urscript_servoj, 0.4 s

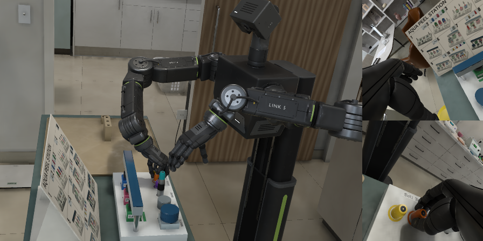R joints 86 15 -107 87 126 -66 -89, 399 34 61, 1 -1 -100, -84 54 -1, 12, tips 13 27 105, 19 51 105, 5 51 105, -9 36 47, -18 35 43. L joints -2 106 15 123 86 -62 42, 453 344 289, 0 0 -100, -100 0 0, 81, tips 13 10 103, 18 -89 104, 3 -90 105, -11 -90 102, -24 -88 86. Torso joints 781. Base. Camera 941 1240 836, -42 -82 -39, -91 41 11
servoj([1.5081, 0.2598, -1.8720, 1.5113, 2.1995, -1.1574, -1.5567]) # right
rq_move(217) # right
set_thumb([0.013, 0.027, 0.105]) # right
set_index([0.019, 0.051, 0.105]) # right
set_middle([0.005, 0.051, 0.105]) # right
set_ring([-0.009, 0.036, 0.047]) # right
set_little([-0.018, 0.035, 0.043]) # right
servoj([-0.0405, 1.8439, 0.2617, 2.1509, 1.5077, -1.0869, 0.7245]) # left
rq_move(0) # left
set_thumb([0.013, 0.010, 0.103]) # left
set_index([0.018, -0.089, 0.104]) # left
set_middle([0.003, -0.090, 0.105]) # left
set_ring([-0.011, -0.090, 0.102]) # left
set_little([-0.024, -0.088, 0.086]) # left
set_torso([0.781])
set_base([0.000, 0.000, 0.0000])

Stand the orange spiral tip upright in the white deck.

servoj([1.4956, 0.2570, -1.8739, 1.5001, 2.1932, -1.1558, -1.5653]) # right
rq_move(244) # right
set_thumb([0.013, 0.031, 0.104]) # right
set_index([0.019, 0.049, 0.105]) # right
set_middle([0.005, 0.049, 0.104]) # right
set_ring([-0.009, 0.035, 0.047]) # right
servoj([-0.0413, 1.8447, 0.2623, 2.1507, 1.5081, -1.0863, 0.7248]) # left
set_base([0.000, 0.000, 0.0001])
